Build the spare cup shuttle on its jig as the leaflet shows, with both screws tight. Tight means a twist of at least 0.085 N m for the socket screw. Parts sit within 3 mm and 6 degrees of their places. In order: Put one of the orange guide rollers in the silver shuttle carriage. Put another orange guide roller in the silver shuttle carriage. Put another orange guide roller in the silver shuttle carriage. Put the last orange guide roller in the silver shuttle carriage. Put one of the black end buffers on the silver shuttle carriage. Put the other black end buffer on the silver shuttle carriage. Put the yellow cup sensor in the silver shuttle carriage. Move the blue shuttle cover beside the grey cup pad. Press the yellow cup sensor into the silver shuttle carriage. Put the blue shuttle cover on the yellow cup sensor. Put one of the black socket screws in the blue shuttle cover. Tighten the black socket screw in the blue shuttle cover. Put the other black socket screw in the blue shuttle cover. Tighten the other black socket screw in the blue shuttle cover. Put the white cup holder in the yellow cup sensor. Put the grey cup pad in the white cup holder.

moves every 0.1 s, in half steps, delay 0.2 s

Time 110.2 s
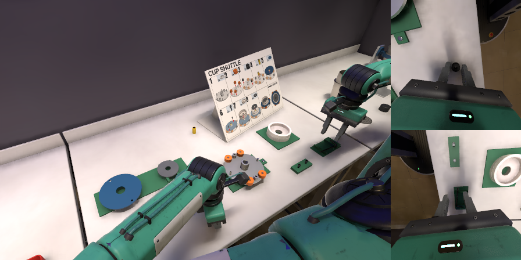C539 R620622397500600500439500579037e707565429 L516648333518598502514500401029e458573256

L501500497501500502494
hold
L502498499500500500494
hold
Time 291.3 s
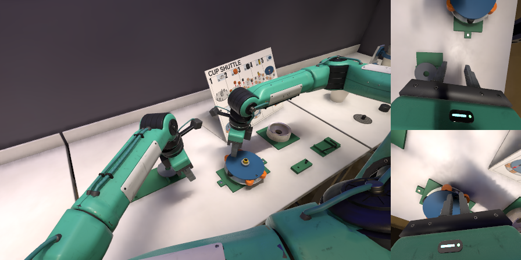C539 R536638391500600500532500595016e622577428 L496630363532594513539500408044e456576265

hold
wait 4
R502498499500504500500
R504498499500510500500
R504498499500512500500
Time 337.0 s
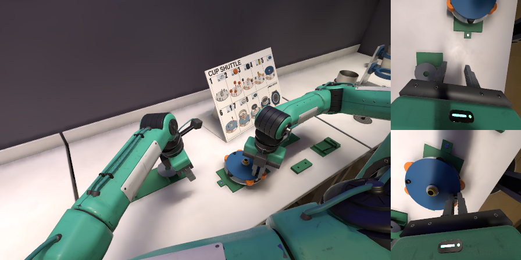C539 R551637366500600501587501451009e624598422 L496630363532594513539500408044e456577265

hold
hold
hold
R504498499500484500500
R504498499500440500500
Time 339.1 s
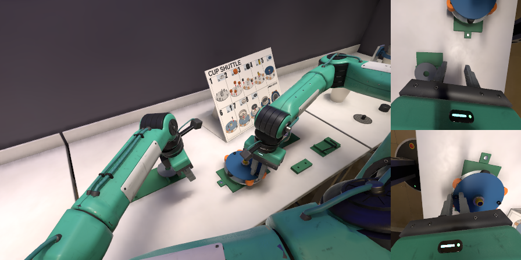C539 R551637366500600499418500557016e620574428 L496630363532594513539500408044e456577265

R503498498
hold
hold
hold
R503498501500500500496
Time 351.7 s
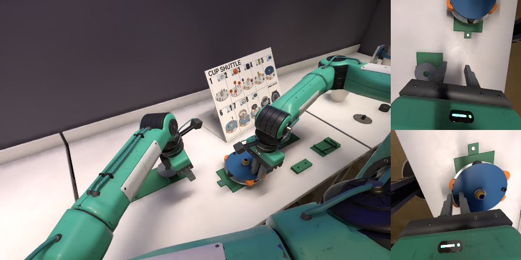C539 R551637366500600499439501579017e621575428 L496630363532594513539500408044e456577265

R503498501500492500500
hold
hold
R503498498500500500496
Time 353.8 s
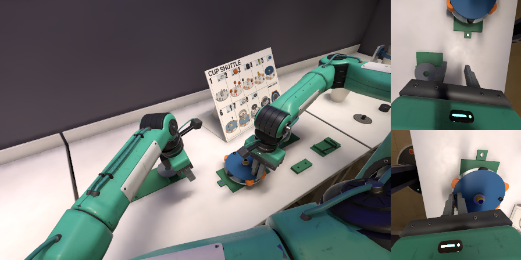C539 R551637366499600498435501576009e621575428 L496630363532594513539500408044e456577265

R502498499500582500500
R502498499500582500500
R502498499500580500500
R503498501500580500500
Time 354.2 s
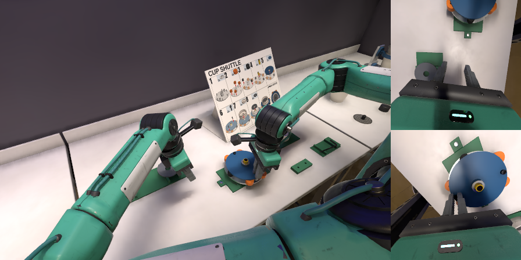C539 R551637366499600499490501599009e622579428 L496630363532594513539500408044e456577265

R504498499500580500500
R504498499500582500500
R503498501500582500500
R503498501500582500500
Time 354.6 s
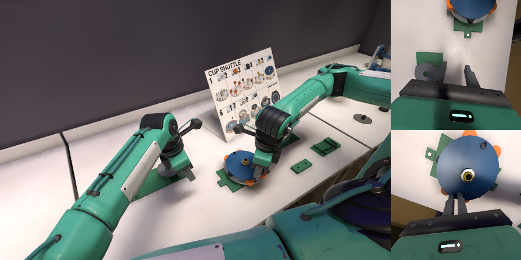C539 R551637366499600500547501588009e623583427 L496630363532594513539500408044e456577265

R503498501500582500500
R502498499500580500500
R503498498500580500500
R503498498500580500500
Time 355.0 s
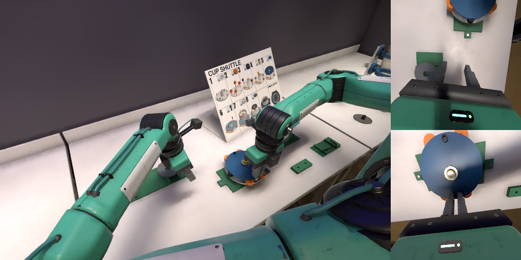C539 R551637366499600500589501546009e623588426 L496630363532594513539500408044e456577265

R502498499500580500500
R502498499500582500500
R502498499500582500500
R503498498500570500500
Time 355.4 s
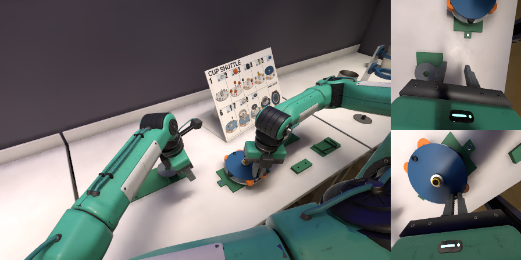C539 R551637366499600501599501489009e623593424 L496630363532594513539500408044e456577265

R503498498500540500500
hold
R503498498500502500500
hold
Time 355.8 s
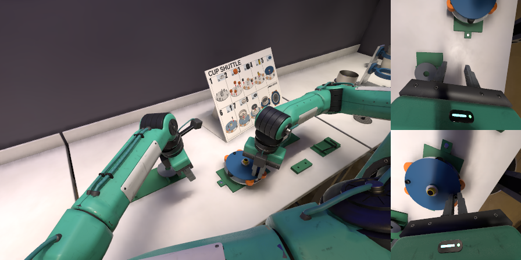C539 R551637366500600501587501450009e624598422 L496630363532594513539500408044e456577265

hold
R502498499500500500508
hold
hold
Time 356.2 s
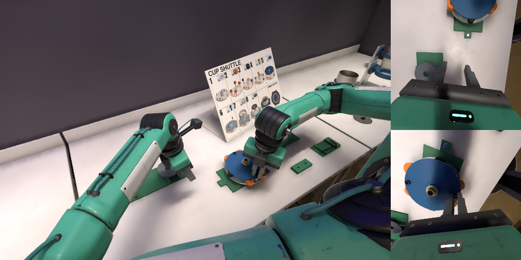C539 R551637366500600501586501450009e624598421 L496630363532594513539500408044e456577265

hold
hold
R503498501500486500500
R504498499500440500500
R503498501500398500500
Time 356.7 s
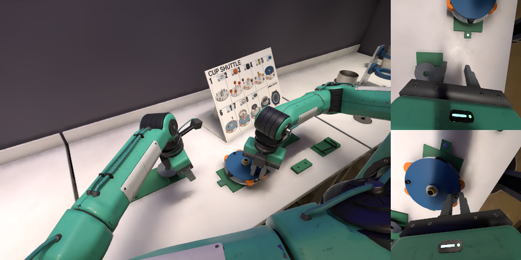C539 R551637366500600501587501450017e623598421 L496630363532594513539500408044e456577265

R503498501501380502500
R502498499501380502500
R502498499500378500500
R502498499500378500500
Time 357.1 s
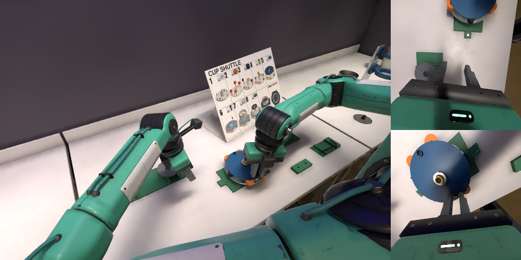C539 R551637366498600501598501520017e623592424 L496630363532594513539500408044e456577265

R503498498500378500500
R503498498500378500500
R503498498500378500500
R502498499498378501500
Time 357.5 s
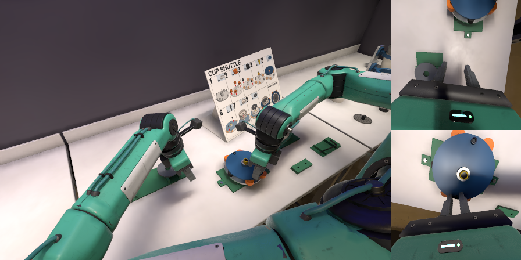C539 R551637366498600500545501589017e622584426 L496630363532594513539500408044e456577265

R503498501500378500500
R503498501500380500500
R503498498500378500500
R503498498500392500500
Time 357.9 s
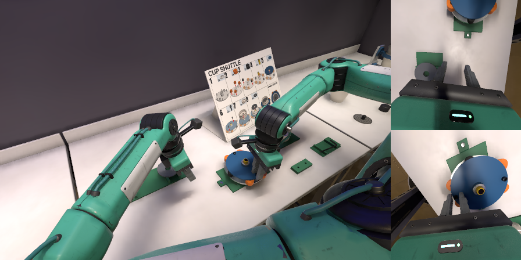C539 R551637366499600499459501591017e622578428 L496630363532594513539500408044e456577265

R502498499500438500500
hold
hold
hold
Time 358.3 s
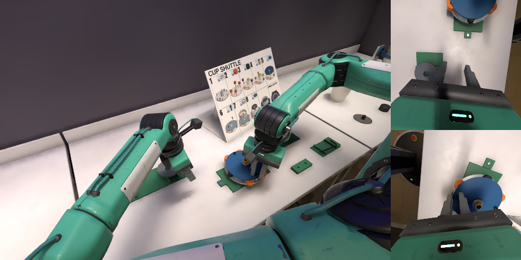C539 R551637366500600499414501550017e620573428 L496630363532594513539500408044e456577265

hold
R503498501500500500496
hold
R503498501500500500497
hold
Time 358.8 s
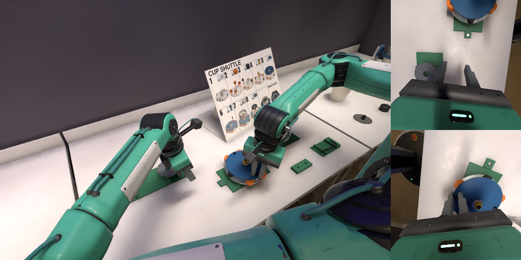C539 R551637366500600498414501551013e620573428 L496630363532594513539500408044e456577265

R503498498501500502497
hold
hold
hold
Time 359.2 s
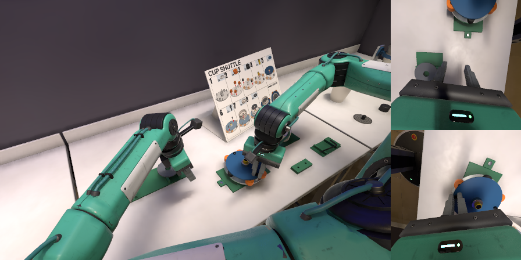C539 R551637366500600499414501551009e620573428 L496630363532594513539500408044e456577265

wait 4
R503498498498510501500
R503498498498540501500
R503498501500566500500
R503498501500578500500
R502498499500582500500
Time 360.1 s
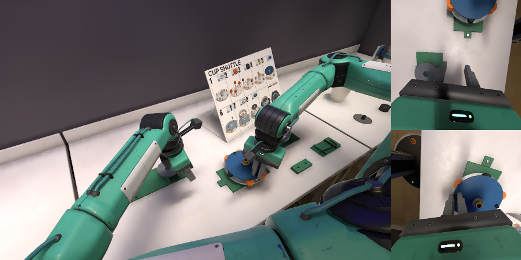C539 R551637366499600498417500556009e621574428 L496630363532594513539500408044e456577265

R502498499500582500500
R502498499500580500500
R503498501500580500500
R503498501500582500500
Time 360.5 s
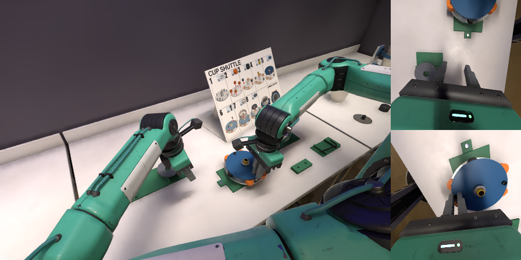C539 R551637366499600499461501592009e622578428 L496630363532594513539500408044e456577265

R502498499498582501500
R502500499498582501500
R502498499500580500500
R502498499500580500500
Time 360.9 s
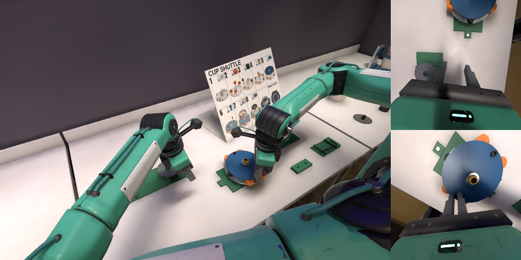C539 R551637366498600499527501596009e623582427 L496630363532594513539500408044e456577265

R504498499500580500500
R504498499500582500500
R503498501500582500500
R502498499500580500500
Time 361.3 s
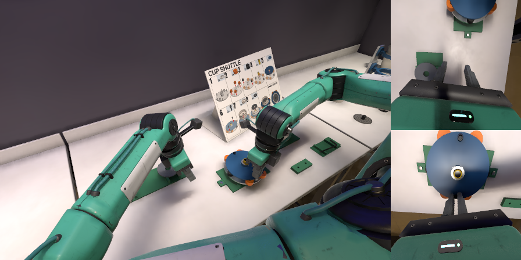C539 R551637366498600500576501565009e623587426 L496630363532594513539500408044e456577265

R502498499500580500500
R503498501500580500500
R503498501500582500500
R503498501500582500500
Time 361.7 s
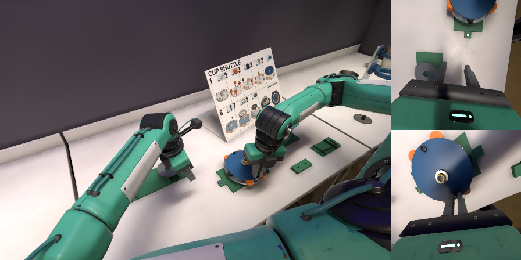C539 R551637366499600501599501511009e623592424 L496630363532594513539500408044e456577265

R503500501500570500500
R503498501500540500500
R503498501500514500500
hold
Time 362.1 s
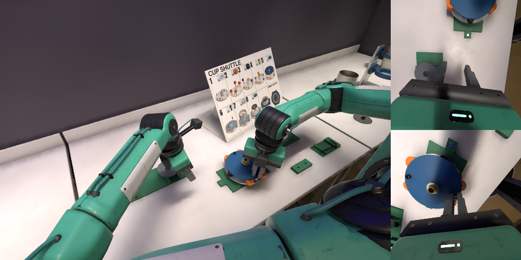C539 R551637366500600501589501455009e624598422 L496630363532594513539500408044e456577265

hold
R502498499500500500508
hold
hold
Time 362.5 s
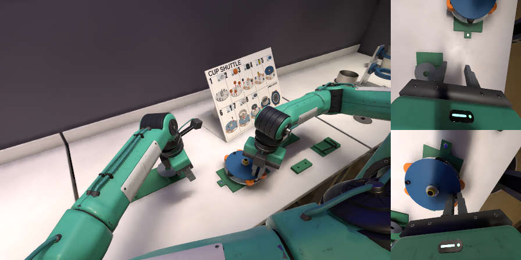C539 R551637366500600501586501449009e624598421 L496630363532594513539500408044e456577265

hold
hold
R504498499500484500500
R504498499500440500500
R502498499500400500500
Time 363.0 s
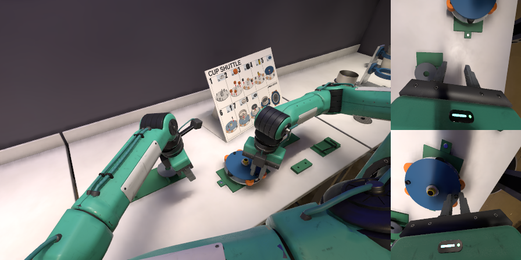C539 R551637366500600501586501449017e624598421 L496630363532594513539500408044e456577265

R502500499500382500500
R502498499501378502500
R503498498498378501500
R503498498500378500500
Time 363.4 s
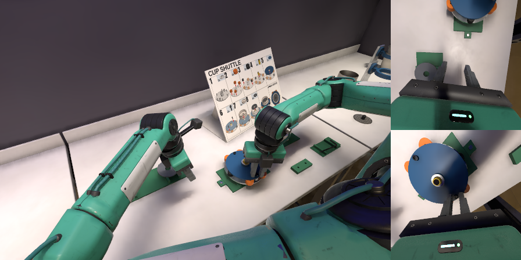C539 R551637366499600501600500509017e623592424 L496630363532594513539500408044e456577265

R503498501500378500500
R503498501500378500500
R502498499498378501500
R502498499498378501500
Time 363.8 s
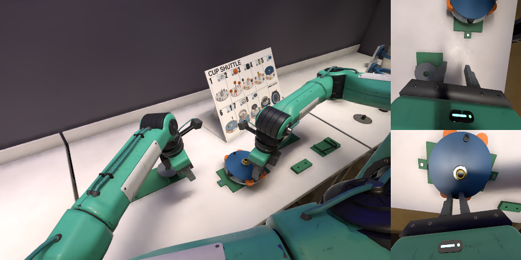C539 R551637366499600500555501583017e622584426 L496630363532594513539500408044e456577265

R503498498500378500500
R503498498501376502500
R503498498501378502500
R504498499500392500500
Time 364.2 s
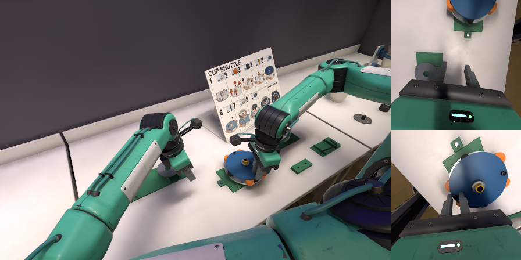C539 R551637366499600499470501595017e621578427 L496630363532594513539500408044e456577265

R503498501500438500500
R502498499500480500500
R502498499
hold
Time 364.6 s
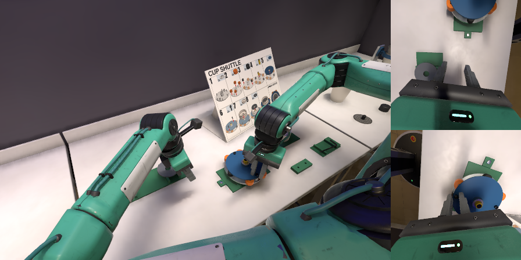C539 R551637366500600499416500554017e621573428 L496630363532594513539500408044e456577265

hold
R503500501500500500496
hold
hold
R503498498498500501497
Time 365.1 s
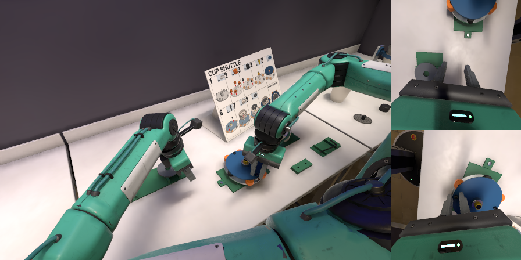C539 R551637366500600499414501551017e620573428 L496630363532594513539500408044e456577265

hold
R502498499500500500497
hold
hold
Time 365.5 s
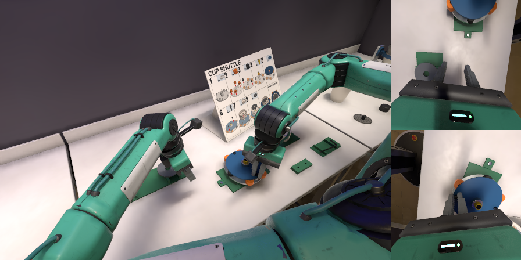C539 R551637366500600498414501551010e621574428 L496630363532594513539500408044e456577265

hold
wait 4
R502498499500510500500
R503498501500540500500
R503498501500568500500
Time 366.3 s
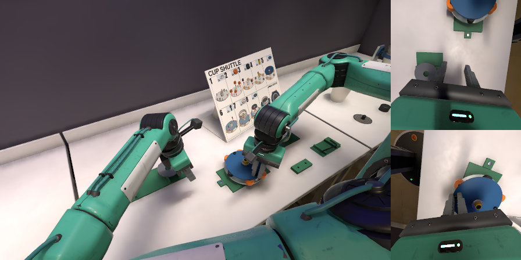C539 R551637366500600498414501551009e621574428 L496630363532594513539500408044e456577265

R504498499500580500500
R503498501500580500500
R503498501500580500500
R503498501500580500500
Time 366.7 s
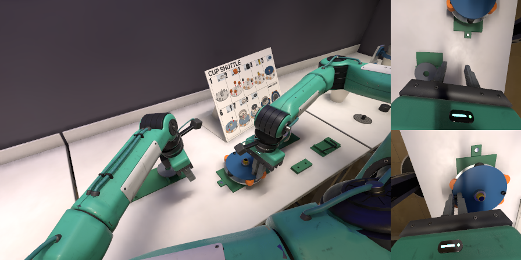C539 R551637366499600498448501586009e621576428 L496630363532594513539500408044e456577265

R503498501500582500500
R503498501500582500500
R503498501500580500500
R503498501500580500500
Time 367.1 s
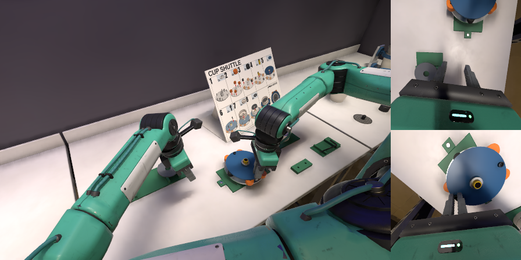C539 R551637366499600499505501600009e622580427 L496630363532594513539500408044e456577265

R504498499500582500500
R504498499500582500500
R504498499500580500500
R502498499500580500500
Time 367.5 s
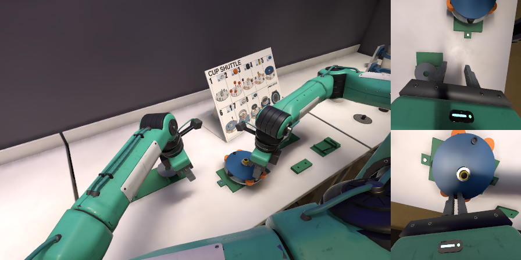C539 R551637366498600500561501579009e623584427 L496630363532594513539500408044e456577265

R502498499500580500500
R502498499500582500500
R503498498500582500500
R503498498500580500500
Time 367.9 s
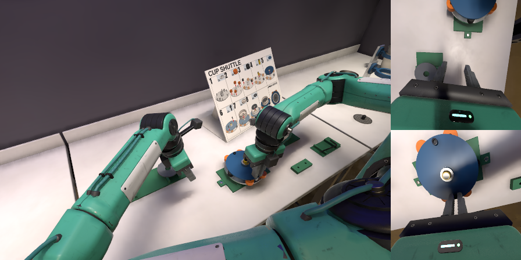C539 R551637366498600500595501532009e623589425 L496630363532594513539500408044e456577265

R503498498500580500500
R503498498500580500500
R503498498500570500500
R503498498500542500500
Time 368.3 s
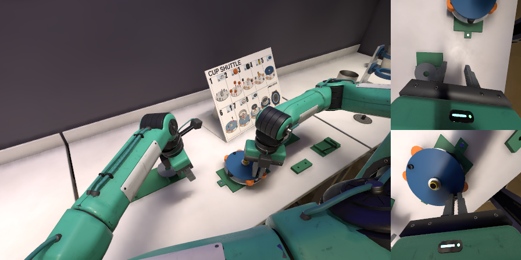C539 R551637366499600501596501473009e624595423 L496630363532594513539500408044e456577265

hold
hold
R502498499500500500508e501514494
hold
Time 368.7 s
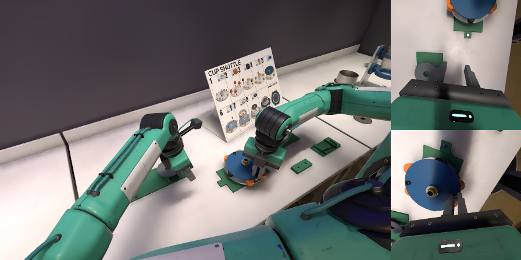C539 R551637366499600502586501449009e624598421 L496630363532594513539500408044e456577265

hold
hold
hold
R503498498497484499500
R503498498494468499500
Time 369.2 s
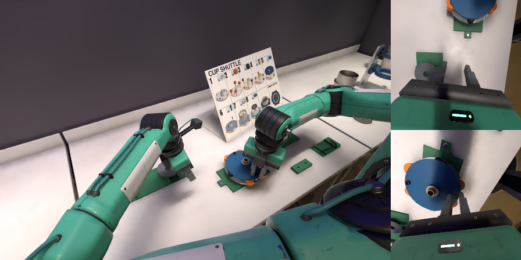C539 R551637366499600502586501449017e624600421 L496630363532594513539500408044e456577265

R503498501497462499500
R503500501500462500500
R502500499500462500500
R502498499500462500500
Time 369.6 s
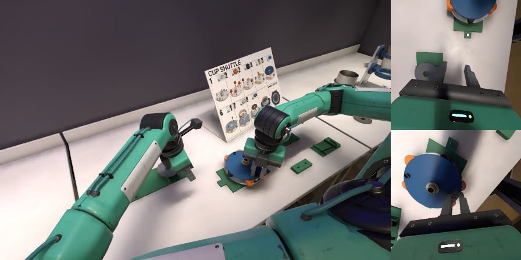C539 R551637366500600499594500465017e624599421 L496630363532594513539500408044e456577265

R502498499501462502500
R503498498501462502500
R504498499500462500500
R503498501500462500500
